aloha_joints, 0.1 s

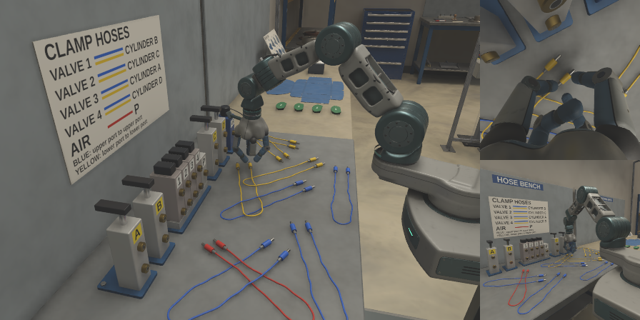R joints 24 -7 37 90 6 49 139, 635 -222 50, 3 -9 -100, -94 -33 0, 17, tips 0 -18 158, 41 0 158, 0 18 157, 23 0 99. Torso joints 576. Base. Camera 407 831 606, 22 -86 -46, -97 -24 -1
[0.416, -0.125, 0.645, 1.576, 0.113, 0.863, 2.424, 0.11, 0.000, -0.018, 0.158, 0.041, 0.000, 0.158, 0.000, 0.018, 0.157, 0.023, 0.000, 0.099, 0.576, 0.000, 0.000, 0.000]

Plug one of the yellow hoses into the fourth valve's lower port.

[0.414, -0.118, 0.683, 1.572, 0.103, 0.833, 2.438, 0.11, 0.000, -0.018, 0.158, 0.041, 0.000, 0.157, 0.000, 0.018, 0.157, 0.023, 0.000, 0.099, 0.576, 0.000, 0.000, 0.000]
